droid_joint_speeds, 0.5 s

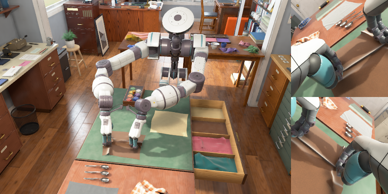R joints 111 47 -78 70 70 -55 19, 965 -370 818, -2 -1 -100, 99 12 -3, 0, tips 24 59 145, 30 72 151, 6 75 151. L joints 115 -2 -85 50 52 -65 53, 971 -201 819, -2 0 -100, -99 10 2, 0, tips 23 -58 146, 29 -72 151, 6 -73 150. Torso joints 325. Base. Camera 1984 13 1849, -83 -12 -55, -14 99 0

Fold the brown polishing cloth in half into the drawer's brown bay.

[0.02, 0.03, -0.05, 0.06, 0.00, 0.01, 0.05, 1.00, -0.001, 0.008, -0.001, -0.001, -0.013, -0.003, 0.000, -0.010, -0.001, 0.00, 0.02, 0.00, 0.06, -0.01, -0.02, 0.04, 1.00, -0.001, 0.002, 0.005, 0.001, 0.003, 0.002, 0.000, 0.007, 0.001, 0.000, 0.000, 0.000, 0.000]
